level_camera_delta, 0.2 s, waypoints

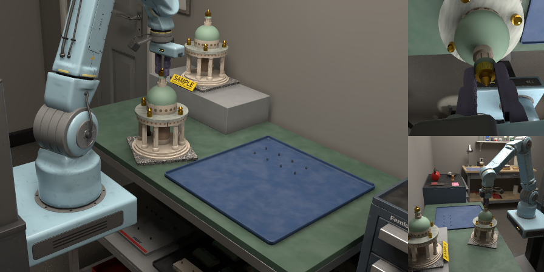R -108 466 1479, -1 100 -1, 78 0 -63, 20. Camera 729, 2 42 91, 100 -5 0

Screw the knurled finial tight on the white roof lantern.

R501501502500539500480
